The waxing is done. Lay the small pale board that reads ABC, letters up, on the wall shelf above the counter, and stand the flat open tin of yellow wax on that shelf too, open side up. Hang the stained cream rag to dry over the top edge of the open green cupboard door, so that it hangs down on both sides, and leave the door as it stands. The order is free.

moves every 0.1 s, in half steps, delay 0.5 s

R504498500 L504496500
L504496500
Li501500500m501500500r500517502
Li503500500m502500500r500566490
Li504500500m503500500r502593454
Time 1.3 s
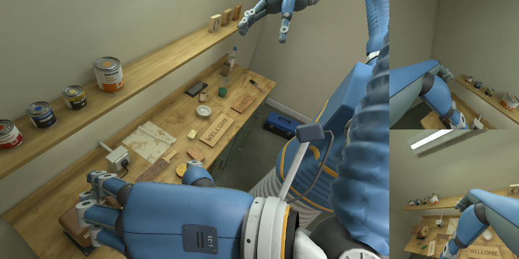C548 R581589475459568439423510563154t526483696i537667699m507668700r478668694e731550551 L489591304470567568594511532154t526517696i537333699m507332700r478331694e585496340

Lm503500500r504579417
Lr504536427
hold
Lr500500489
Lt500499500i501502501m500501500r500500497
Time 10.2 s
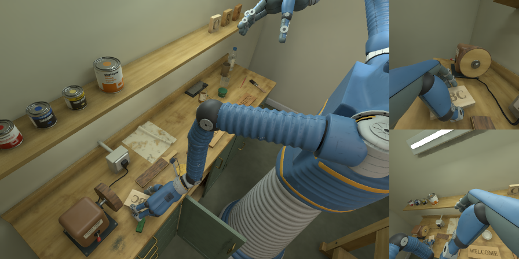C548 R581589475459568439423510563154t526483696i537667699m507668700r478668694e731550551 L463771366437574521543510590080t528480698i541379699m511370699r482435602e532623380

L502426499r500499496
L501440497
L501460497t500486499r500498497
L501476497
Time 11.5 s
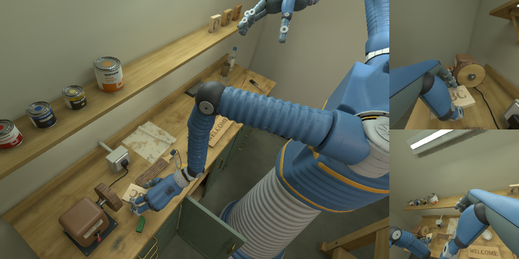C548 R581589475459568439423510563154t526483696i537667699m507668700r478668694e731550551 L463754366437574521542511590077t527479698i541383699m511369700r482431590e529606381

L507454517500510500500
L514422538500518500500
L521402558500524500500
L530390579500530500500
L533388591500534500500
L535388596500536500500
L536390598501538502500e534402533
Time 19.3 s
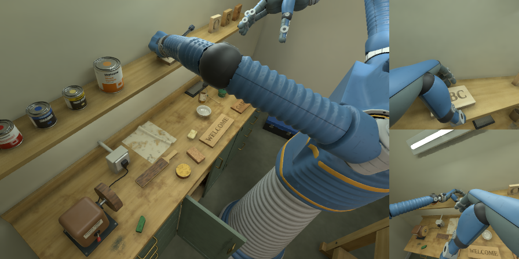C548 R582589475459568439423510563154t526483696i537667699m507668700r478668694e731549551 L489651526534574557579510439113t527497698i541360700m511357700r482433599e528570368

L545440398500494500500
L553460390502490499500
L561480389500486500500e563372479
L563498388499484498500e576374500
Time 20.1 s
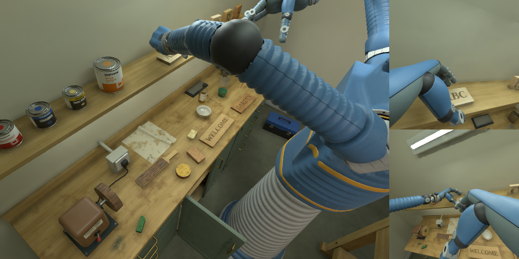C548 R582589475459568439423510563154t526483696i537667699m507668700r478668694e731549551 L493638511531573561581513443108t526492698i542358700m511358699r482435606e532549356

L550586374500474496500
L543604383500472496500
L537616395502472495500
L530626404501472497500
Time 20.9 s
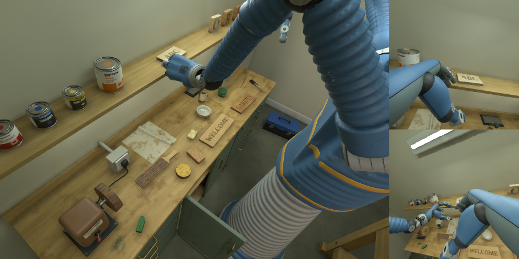C548 R582589475459568439423510563154t526483696i537667699m507668700r478668694e730549551 L508649474513570571594515468108t526492698i542358700m511358699r482435606e556519364

L525638417504468498500e433650551
L524638415506468498500e437660545
L526636415506468498500
L525636413506470498500
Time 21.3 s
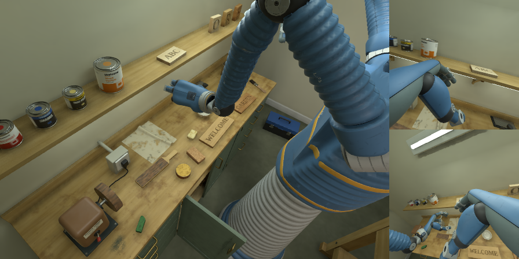C548 R581589475459568439423510563154t526483696i537667699m507668700r478668694e731549551 L512669460501568574598515485108t526492698i542358700m511358699r482435606e551530374

L527632412506470498500
L526630408506470498500
L526628408506470498500
L528628407504470498500
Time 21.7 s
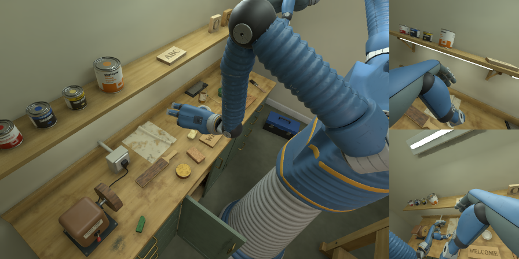C548 R582589475459568439423510563154t526483696i537667699m507668700r478668694e731549551 L514689447488566574599514503108t526492698i542358700m511358699r482435606e541551383

L526626408504472500500e489668485
L527624406504472500500e498664479
L526624408504474500500e504656474
L525626411504474498500e511648471
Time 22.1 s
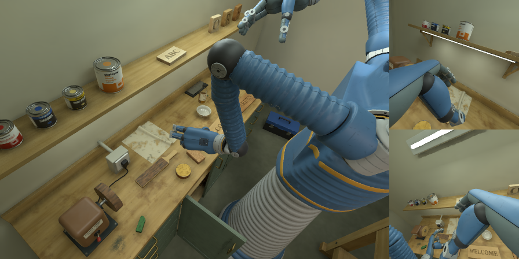C548 R582589475459568439423510563154t526483696i537667699m507668700r478668694e731549551 L517710434476564573597513520108t526492698i542358700m511358699r482435606e533578386

L520624420504476498500
L513616435503480497500
L507600456501484497500
L500574476499488498500
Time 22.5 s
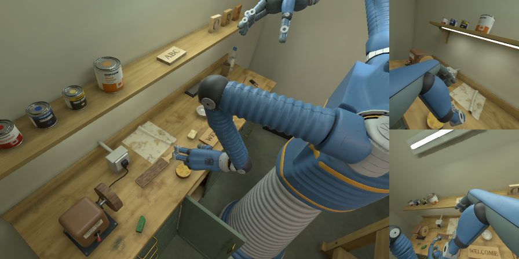C548 R582589475459568439423510563154t526483696i537667699m507668700r478668694e731549551 L520730420465561570593513536108t526492698i542358700m511358699r482435606e530606384

L499548492
L500524500
hold
L502502499
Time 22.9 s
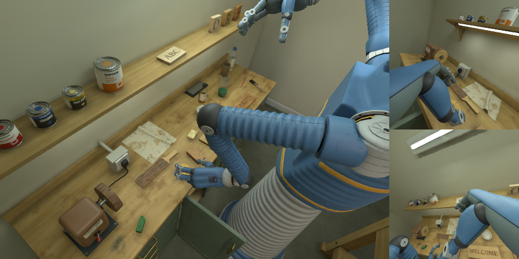C548 R582589475459568439423510563154t526483696i537667699m507668700r478668694e731549551 L523750407455559567587511548108t526492698i542358700m511358699r482435606e533630379

L501498497499500498500
hold
hold
L500498509
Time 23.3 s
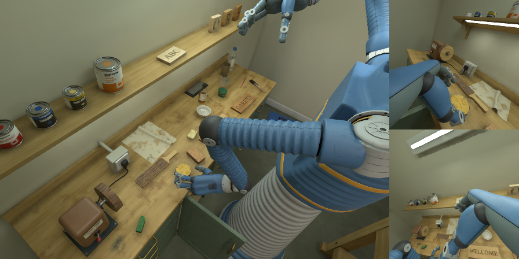C548 R581589475459568439423510563154t526483696i537667699m507668700r478668694e730549551 L522760404452559565584511552108t526492698i542358700m511358699r482435606e536639377

L497500523
L490510542
L480522550
L480532544
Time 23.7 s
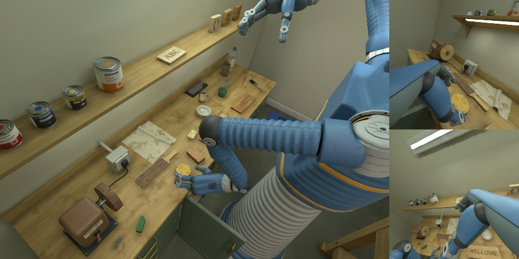C548 R582589475459568439423510563154t526483696i537667699m507668700r478668694e731549551 L522761404452560565584511553108t526492698i542358700m511358699r482435606e536639377

L485536531
L493534514
L498530505
L500520500
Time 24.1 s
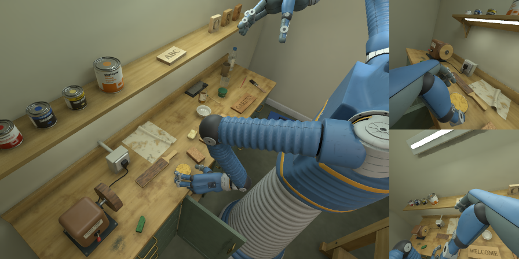C548 R582589475459568439423510563154t526483696i537667699m507668700r478668694e730549551 L522761407452560565584510552108t526492698i542358700m511358699r482435606e536639378

hold
hold
L501498497
hold
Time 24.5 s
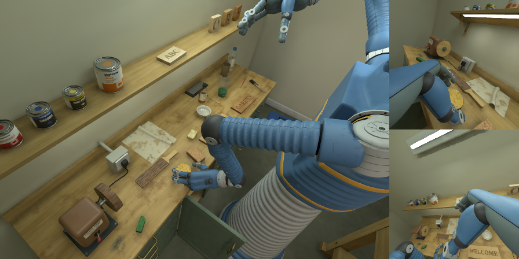C548 R581589476459568439423510563154t526483696i537667699m507668700r478668694e730549551 L519767414452559565584511553108t526492698i542358700m511358699r482435606e538642380

hold
hold
hold
L500498496
hold
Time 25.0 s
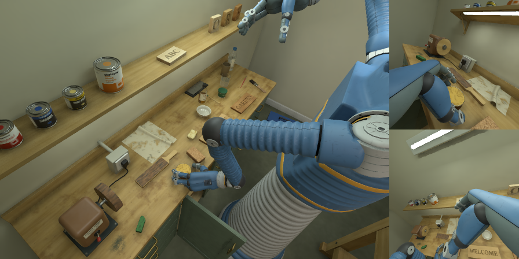C548 R582589475459568439423510563154t526483696i537667699m507668700r478668694e731549551 L519770414452560565584510552108t526492698i542358700m511358699r482435606e539644380

hold
L500498496
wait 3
Lt500492500i500506500m500507500
Lt500487500i500511500m500512500
Lt500487500i500511500m500512500
Lt500489500i500511500m500512500
Lt500502500i500499500m499500500
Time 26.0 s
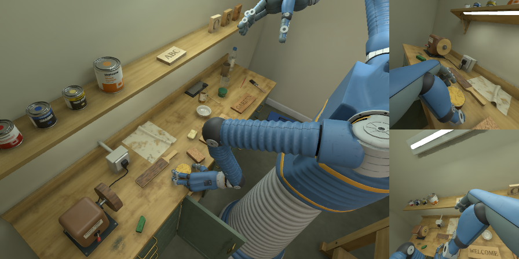C548 R582589475459568439423510563154t526483696i537667699m507668700r478668694e731549551 L519770413452560565584510552108t526492698i542358700m511358699r482435606e539644380

Lt500496500i500501500m500502499r500500498
Lt501487499i499503499m500505498r500500495
Lt501481498i499508499m500509498
L499494498r500500495
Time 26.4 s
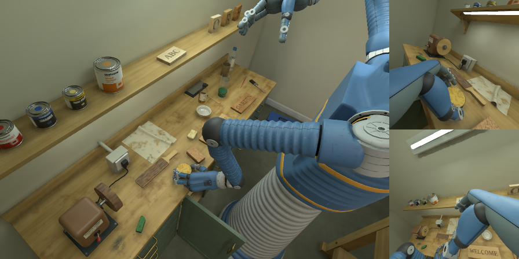C548 R582589475459568439423510563154t526483696i537667699m507668700r478668694e731549551 L519770413452560565584510552085t527480698i542369700m511369700r482435606e539644380

L499484498t500481498i500508499m500515498r500500495
L499470498i500507500m500517498
L501446497t500482498r500499496
L501430497m500518497r500499496
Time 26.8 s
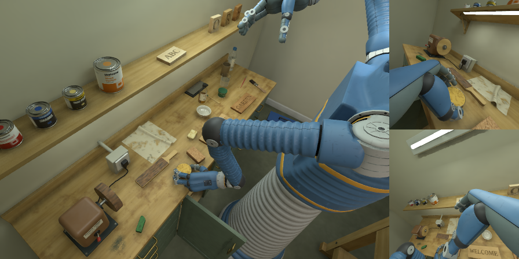C548 R582589475459568439423510563154t526483696i537667699m507668700r478668694e730549551 L519770413453560565584510552081t527478698i541373699m511369699r482435603e539644380

L501420497r500499496
L500424500t499481498r500499496
L500438500
L500456500r500498498
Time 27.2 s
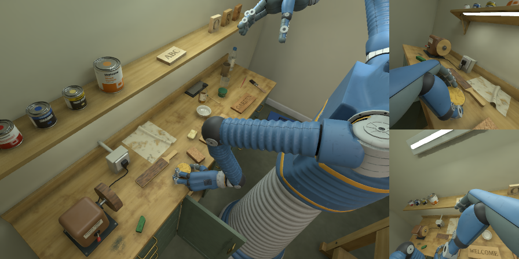C548 R582589475459568439423510563154t526483696i537667699m507668700r478668694e731549551 L518768414452560565584510553074t527475698i541383699m511368700r482435597e539643380

L501476497
Lr499498498
L501494497
hold
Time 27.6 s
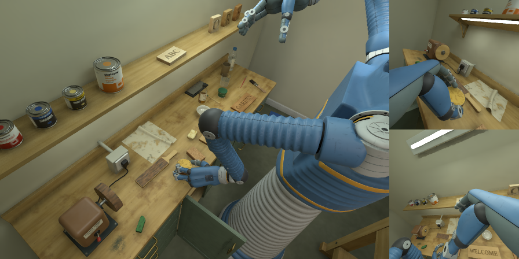C548 R582589475459568439423510563154t526483696i537667699m507668700r478668694e731549551 L519756413453560564584510553073t527475698i541384699m511368700r482434592e535633380

L501496497
L501496497
L501480497
L500458500
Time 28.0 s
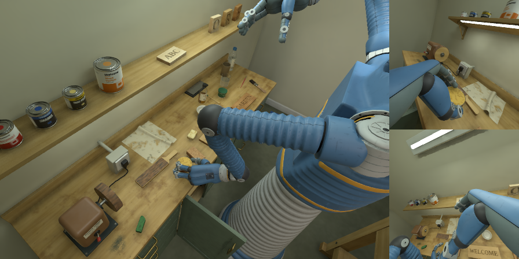C548 R582589475459568439423510563154t526483696i537667699m507668700r478668694e731549551 L518753414453560564584510552073t527475698i541384699m511368700r481431590e533629380

L490424513499502498500t499482498
L480398528499504498500e480394509
L468378547
L461368556500506500500
L459364561501506502500
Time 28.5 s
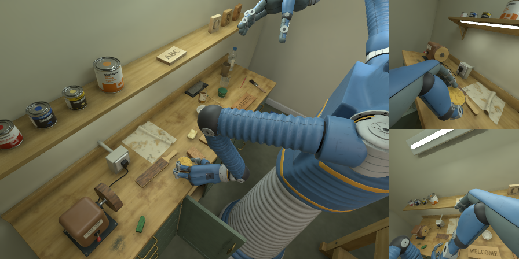C548 R582589475459568439423510563154t526483696i537667699m507668700r478668694e731549551 L518752414453560565585510552073t527475698i541384699m511368700r481431590e533629380

L457364562501506502500
L457364562503506501500
L457364562503506501500
L458364559503508501500
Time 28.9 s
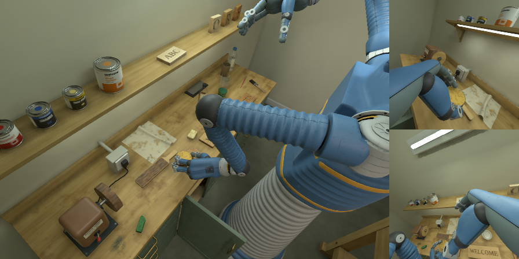C548 R581589475459568439423510563154t526483696i537667699m507668700r478668694e731549551 L516739417454561565585510551074t527475698i541384699m511368700r481431590e530615380

L460364559502508504500
L460362559502508504500
L463362560502508504500
L464360559
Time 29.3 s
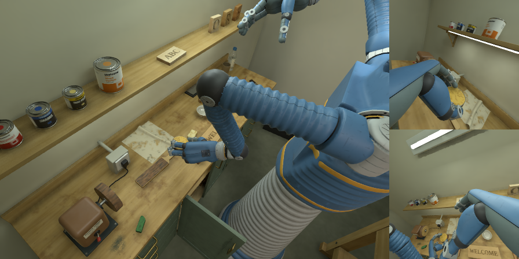C548 R581589475459568439423510563154t526483696i537667699m507668700r478668694e731549551 L509719427456561566587510549073t527475698i541384699m511368700r481431590e528592380

L467360556501508502500
L468358553501508502500
L470356552
L470356552503508501500e551390463
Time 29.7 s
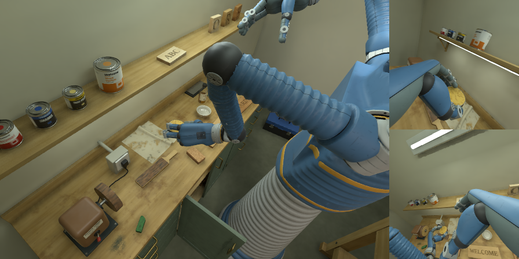C548 R582589475459568439423510563154t526483696i537667699m507668700r478668694e731549551 L503698437459561568589510545073t527475698i541384699m511368700r481431590e530570376

L470358552501506502500e555398465
L464362557501506502500
L458368564501506502500
L441386576502506504500
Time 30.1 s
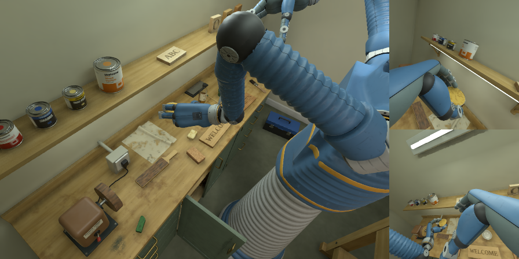C548 R582589475459568439423510563154t526483696i537667699m507668700r478668694e731549551 L497677446461560569590510542073t527475698i541384699m511368700r481431590e536550369

L427410588502506504500
L413444596502506504500
L401472599501506502500
L402500595
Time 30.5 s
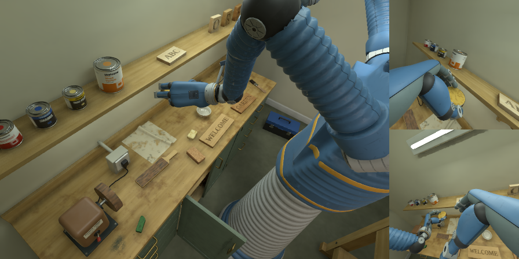C548 R582589475459568439423510563154t526483696i537667699m507668700r478668694e731549551 L492655455464560571592510539073t527475698i541384699m511368700r481431590e544532363

L407516586503504501500
L423528568t498483498
L443532551
L463532529
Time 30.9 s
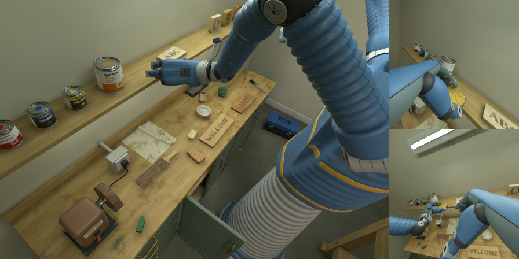C548 R582589475459568439423510563154t526483696i537667699m507668700r478668694e731549551 L482640469466560572593510536073t527475698i541384699m511368700r481431590e550526362

L477530517502498504500
L487524506
hold
hold
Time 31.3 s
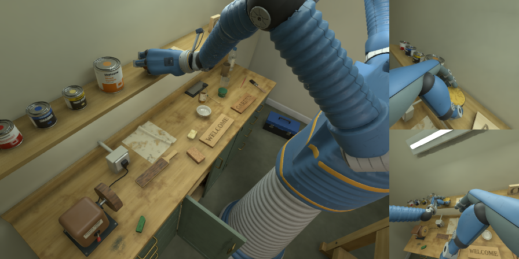C548 R581589476459568439423510563154t526483696i537667699m507668700r478668694e731549551 L467642484469560573594509532073t526475698i541384699m511368700r481431590e547533370

hold
hold
hold
hold
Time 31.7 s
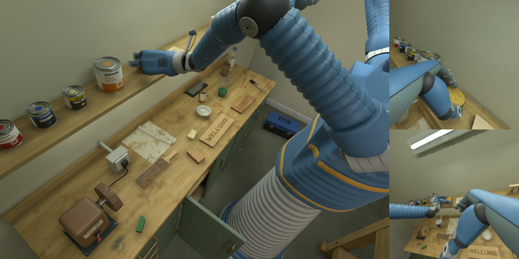C548 R582589475459568439423510563154t526483696i537667699m507668700r478668694e731549551 L462646489468560574594510533074t525475698i541384699m511368700r481431590e544539375

Lt500482498
L501496493
hold
hold
hold
